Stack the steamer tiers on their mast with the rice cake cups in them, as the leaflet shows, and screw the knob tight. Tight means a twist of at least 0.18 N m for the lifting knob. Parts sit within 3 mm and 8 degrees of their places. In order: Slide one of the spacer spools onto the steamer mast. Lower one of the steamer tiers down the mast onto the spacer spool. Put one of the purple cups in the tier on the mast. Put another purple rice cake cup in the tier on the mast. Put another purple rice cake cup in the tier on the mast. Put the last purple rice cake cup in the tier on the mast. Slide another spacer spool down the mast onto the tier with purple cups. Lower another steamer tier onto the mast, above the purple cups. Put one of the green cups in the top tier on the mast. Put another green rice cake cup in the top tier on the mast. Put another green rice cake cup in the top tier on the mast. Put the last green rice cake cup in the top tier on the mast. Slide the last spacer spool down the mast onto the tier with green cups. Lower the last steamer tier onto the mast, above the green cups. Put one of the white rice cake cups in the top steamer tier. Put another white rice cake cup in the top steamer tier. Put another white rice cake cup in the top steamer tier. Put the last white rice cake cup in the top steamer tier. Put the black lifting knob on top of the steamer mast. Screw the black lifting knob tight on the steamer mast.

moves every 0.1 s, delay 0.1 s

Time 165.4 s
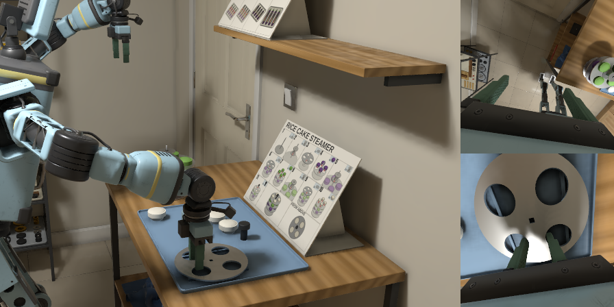C519 R483685558500600500537500407037e417603528 L397589773500600500548500412110e329570779

hold
R500500500500500500493
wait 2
R500492500
R500483500
R501475501
R500471500
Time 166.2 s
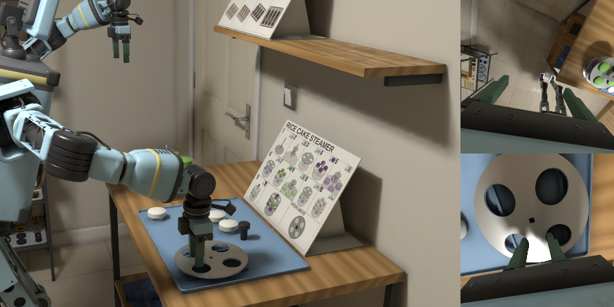C519 R483682558500600500537500407037e416603528 L397589773500600500548500412110e329570779

R500475500
R500482500
R500491500
hold
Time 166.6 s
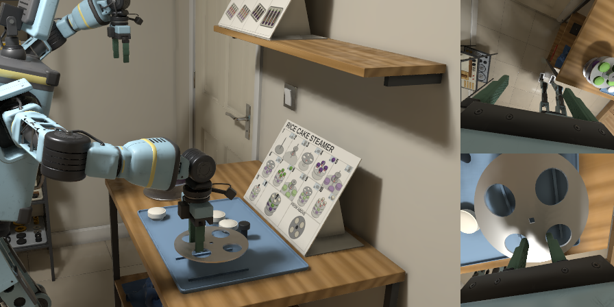C519 R483672558500600500537500407037e414602526 L397589773500600500548500412110e329570779

hold
R498493506500499500500
R495487514
R492485527500498499500
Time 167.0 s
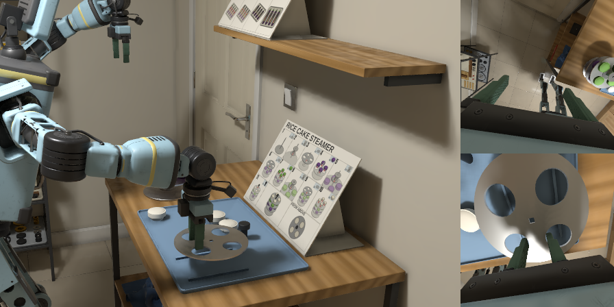C519 R482669560499600500538500407037e414602526 L397589773500600500548500412110e329570779

R488486537500497499500
R485487544500497500500
R484487548500497500500
R484487550500497500500
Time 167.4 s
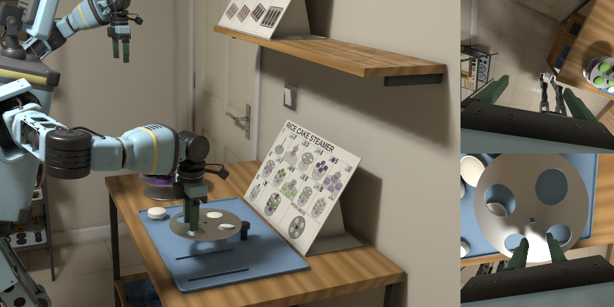C519 R477664574500600500541500409037e416601528 L397589773500600500548500412110e329570779

R484486550500496500500e519489516
R483485549501496500500e519486518
R484484549501496500500e519485519
R483485549500497500500
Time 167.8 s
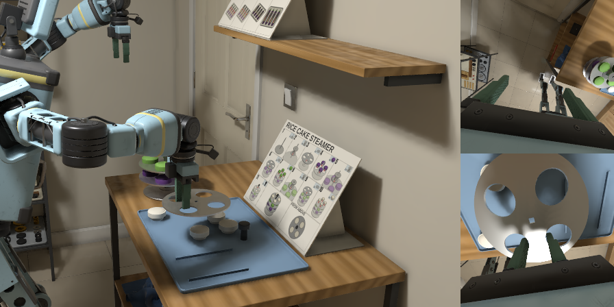C519 R470658595500600500545499411037e423597534 L397589773500600500548500412110e329569779

R484485549500497500500
R484484549501496500500
R484483548500496500500
R484483548500497500500e520482536
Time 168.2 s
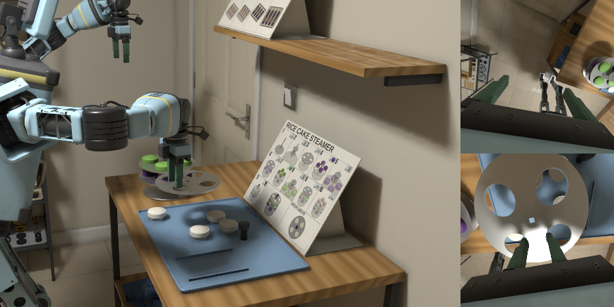C519 R463652616500600500550500413037e433591546 L397589773500600500548500412110e329570779

R485483549501497500500e518481538
R485483549501496499500e516483540
R484484549500496499500e514484541
R483486549500496500500e512485544
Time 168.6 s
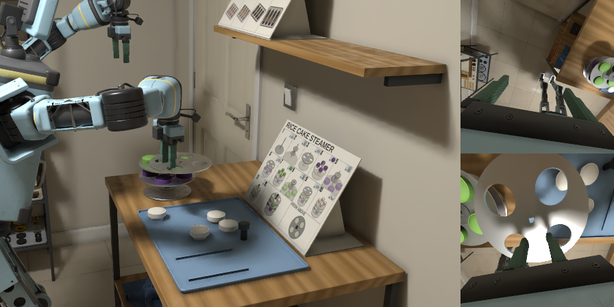C519 R455644640500600499555499417037e442582567 L397589773500600500548500412110e329569779

R484489549501497500500e510488546
R484492550501497500500
R484494550501496499500
R485498546500496499500
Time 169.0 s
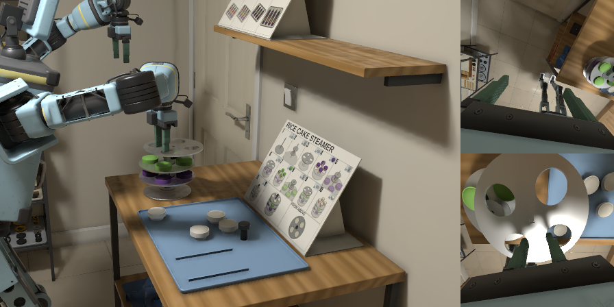C519 R449640659500600500559500419037e446578582 L397590773500600500548500412110e330570779

R487503539500497500500
R491508527
R495509516501499500500
R498505507
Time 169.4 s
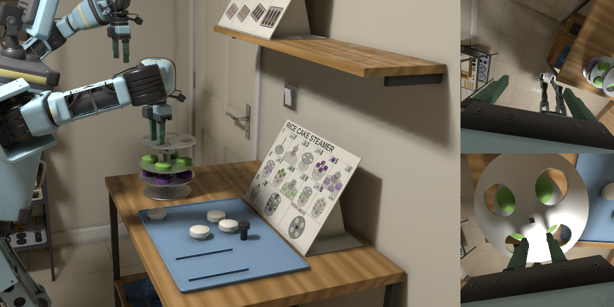C519 R443642677500600499562499422037e446579601 L397590773500600500548500412110e329570779

R499502501
hold
hold
hold
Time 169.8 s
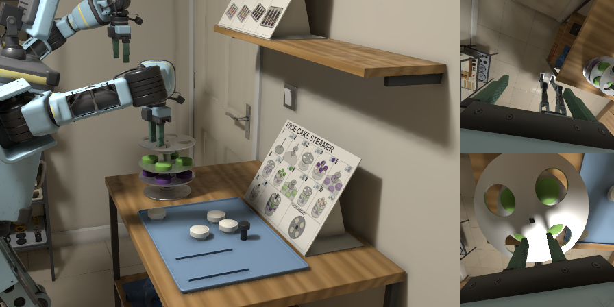C519 R443643678500600500563500422037e447579601 L397589773500600500548500412110e329570779

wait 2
R500503499
R500507499500499499500
R499509499
R499509500
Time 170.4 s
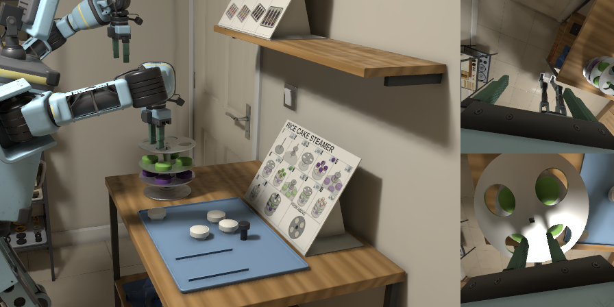C519 R443645677500600499563499423037e447580601 L397589773500600500548500412110e329570779

R500509500e500501501
R500508500
hold
R500501500
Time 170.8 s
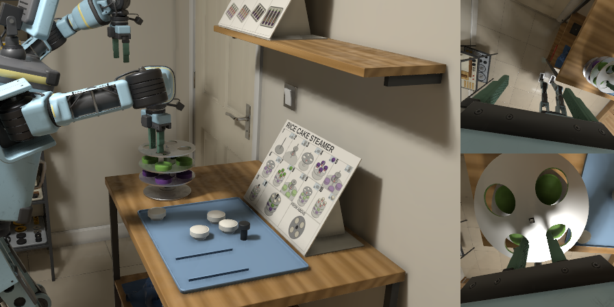C519 R442649677500600499563499423037e447581601 L397589773500600500548500412110e329570779

hold
hold
R500500500500500500515
hold
hold
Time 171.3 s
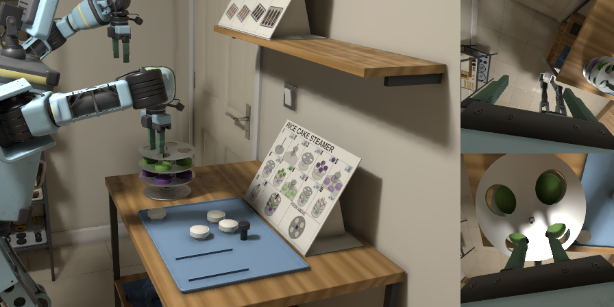C519 R442649677500600499563499423052e447581601 L397589773500600500548500412110e329570779

hold
R500499500
R500491499
R500483497501499500517
R499486488502494498500
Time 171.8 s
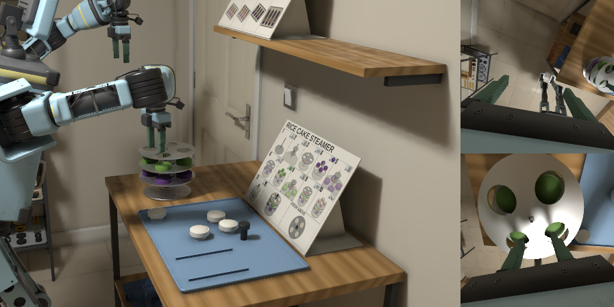C519 R442647677500600500563500423053e447580601 L397590773500600500548500412110e329570779

R498493478503488496500
R498498472505485495500
R498500471506484496500
R498501472506484496500
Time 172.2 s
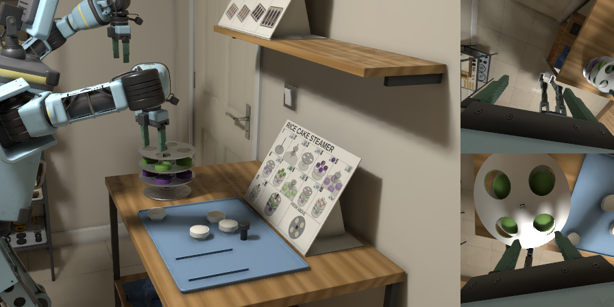C519 R442644666506600508578500438069e446580585 L397589773500600500548500412110e329570779

R499502474505484496500
R501506476506484496500
R503511478507484497500e491511462
R504516479507484497500
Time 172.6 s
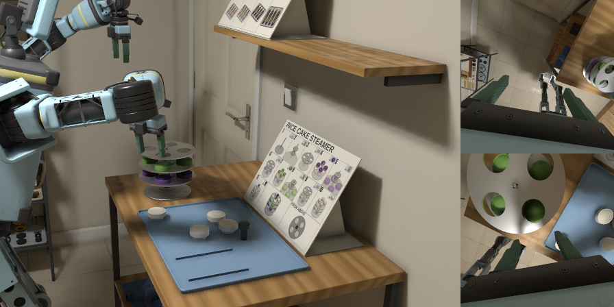C519 R442646656509598517590500456069e444583572 L397590773500600500548500412110e329570779

R506518480507484497500
R507523481508484498500
R508524481508484498500
R508524480508484499500
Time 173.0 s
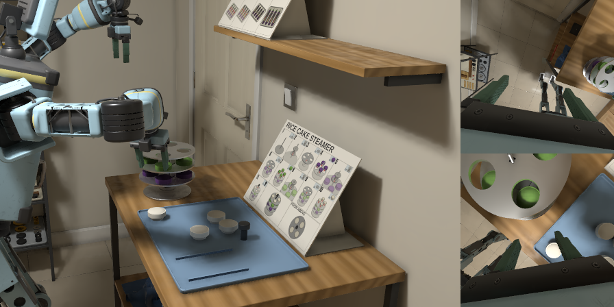C519 R445656647507595532598499481069e438593553 L397590773500600500548500412110e329570779

R507524479508484499500
R507524478508484500500
R506523477508484500500
R505520477507485500500
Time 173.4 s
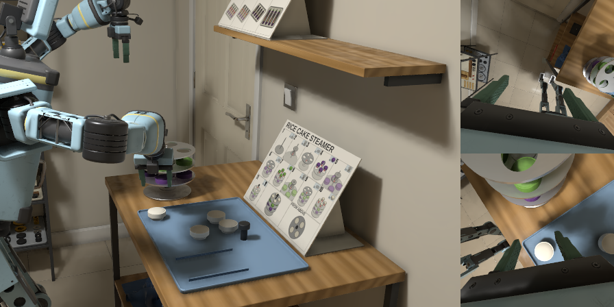C519 R448665639499591542600500502069e432598543 L397589773500600500548500412110e329570779

R503519480506487501500
R502517486505491501500
R502515491503495500500
R501509496501497500500
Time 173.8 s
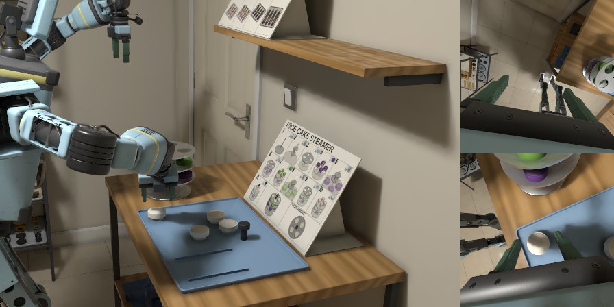C519 R449673631491587549598500518069e425602536 L397589773500600500548500412110e329570779

hold
hold
hold
hold
R498507500
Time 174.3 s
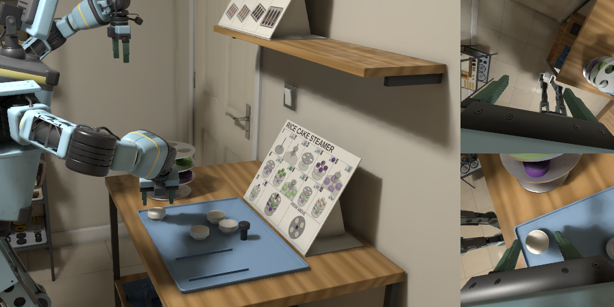C519 R449674630490587549598500520069e425603536 L397589773500600500548500412110e329570779

R496515499
R497518499
R499516500
R500510500
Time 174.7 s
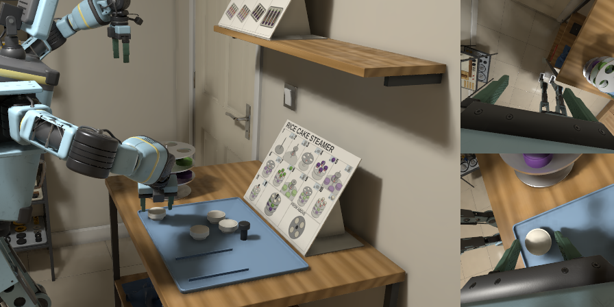C519 R448680630490587549598500520069e426604536 L397589773500600500548500412110e329570779

hold
hold
R500500500500500500481
hold
hold
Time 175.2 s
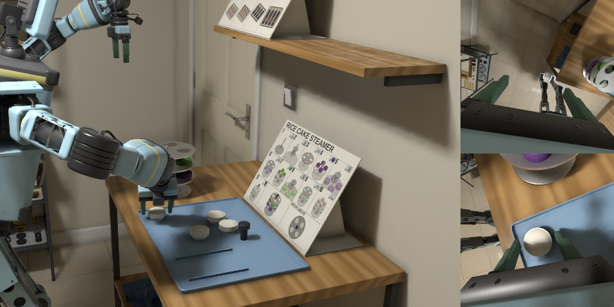C519 R448682630490587549598500520057e426605537 L397589773500600500548500412110e329570779

hold
R500498500
R500493500
R500487500
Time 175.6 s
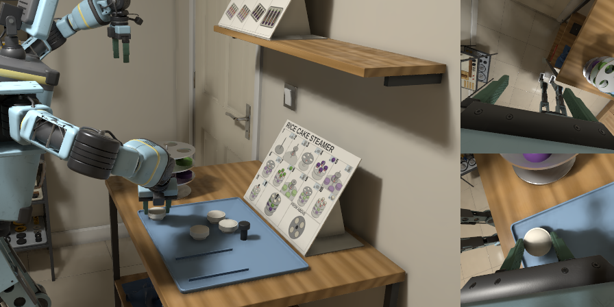C519 R448682630490587549598500520053e426605537 L397589773500600500548500412110e329570779

R500481500
R500478500
R500481500
R500486500
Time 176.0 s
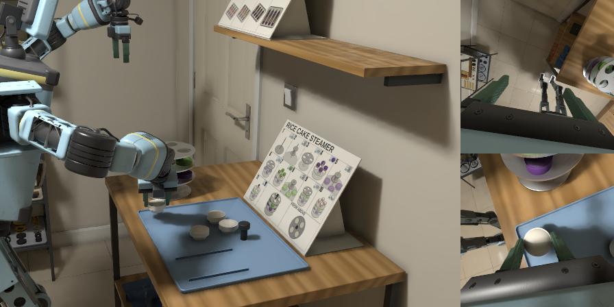C519 R448673630490587549598499520053e424603535 L397589773500600500548500412110e329569779

hold
R499498500
hold
hold
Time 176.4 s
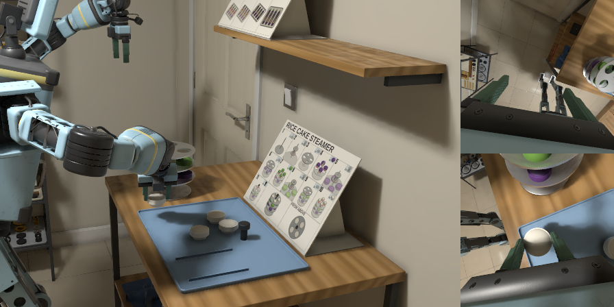C519 R448670630490587549598500520053e424603534 L397589773500600500548500412110e329570779

R501490503
R501480506e503492503
R501470514
R502463522
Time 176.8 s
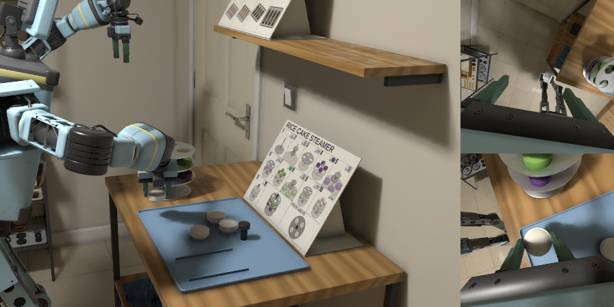C519 R448665632490587549598500520053e425600536 L397590773500600500548500412110e329570779

R503458528
R503457531
R503459535
R503463540
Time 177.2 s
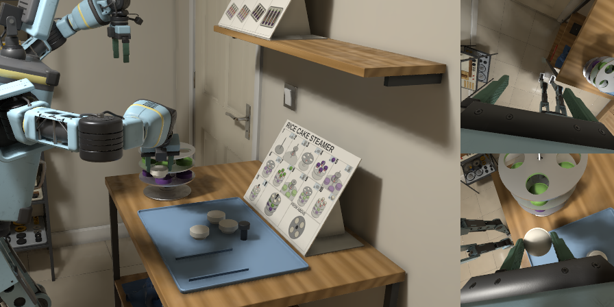C519 R449649642490587549598500520053e431596542 L397589773500600500548500412110e329570779

R503471546e523479541
R503480550e522480546
R503489553500501500500e520485549
R503495554e518491552
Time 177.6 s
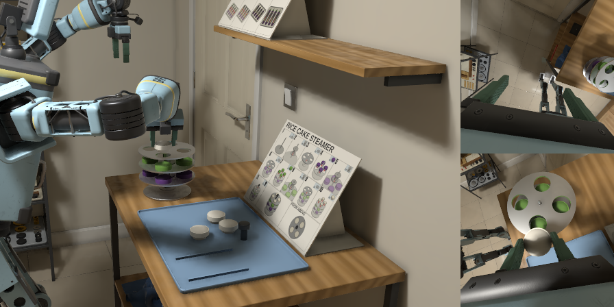C519 R450636662490587549598500520053e440588559 L397589773500600500548500412110e329570779

R503499555e515494554
R503503554e511496551
R503505549
R503509542
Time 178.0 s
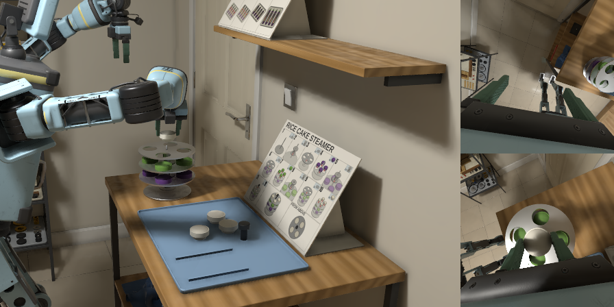C519 R452635685490587548598501520053e447584582 L397590773500600500548500412110e329570779

R502512529
R501513516
R501508506
R501503501
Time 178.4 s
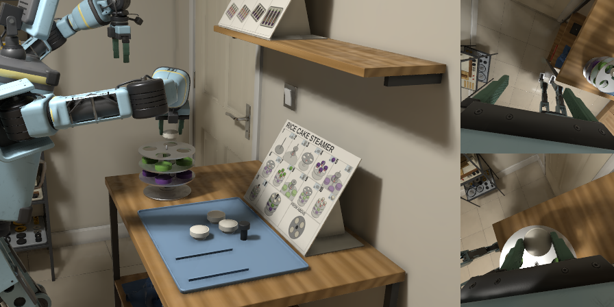C519 R452641699490587549598500520053e448587596 L397589773500600500548500412110e329570779

hold
hold
hold
R499506500
R498513500
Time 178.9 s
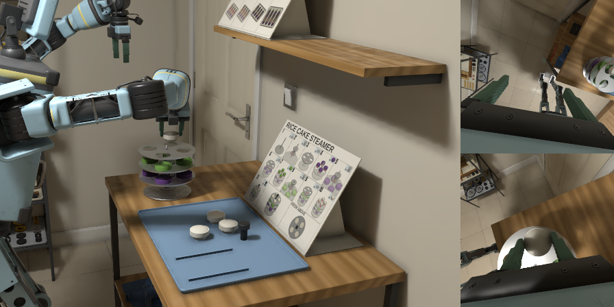C519 R452641699490587549598500520053e449587596 L397589773500600500548500412110e329570779

R498515500
R500513500
R500508500
hold
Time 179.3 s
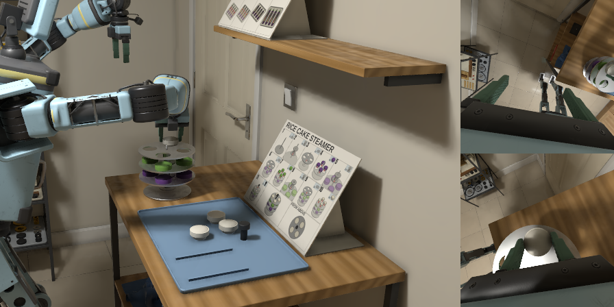C519 R452647699490587549598500520053e449590596 L397589773500600500548500412110e329570779

hold
R500500500500500500516
hold
hold
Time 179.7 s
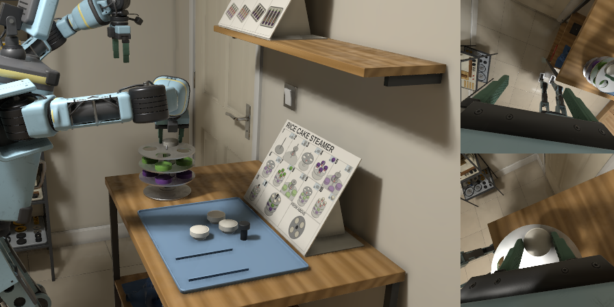C519 R452647699490587549598500520069e449590596 L397589773500600500548500412110e329570779

hold
R500498500
R500490500
R502482497
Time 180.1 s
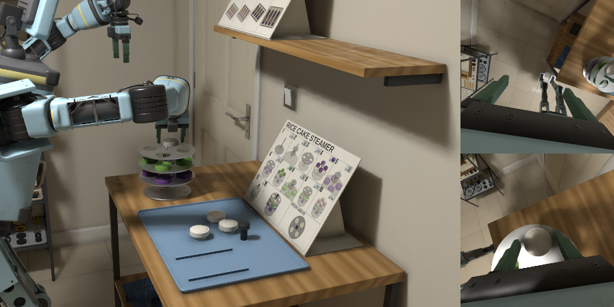C519 R452646699490587549598500520069e449589596 L397589773500600500548500412110e329570779

R510482485
R519487471e498495474
R525496460
R527502455
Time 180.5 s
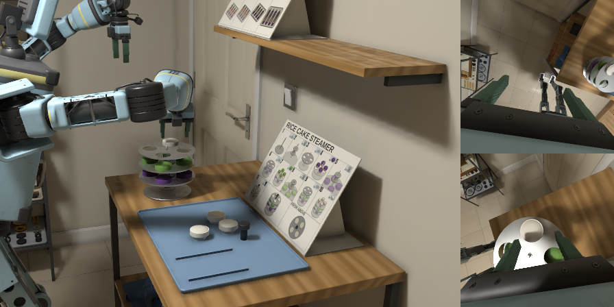C519 R457640691491587549598500519069e448587590 L397589773500600500548500412110e329570779

R527506453
R527506453
R526509452499499500500
R525513453e492508471
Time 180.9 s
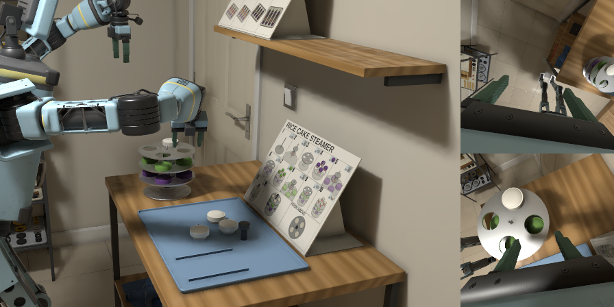C519 R469642670490587549598500520069e446591573 L397590773500600500548500412110e329570779

R524521456e492510474
R523527458e492513477
R521531460500500501500e492515480
R521532461e493514484
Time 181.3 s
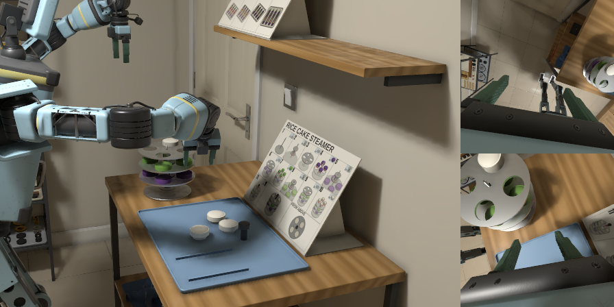C519 R480652651490587548598500520069e443596562 L397589773500600500548500412110e329570779

R521533461
R522531462
R521528464
R517526469
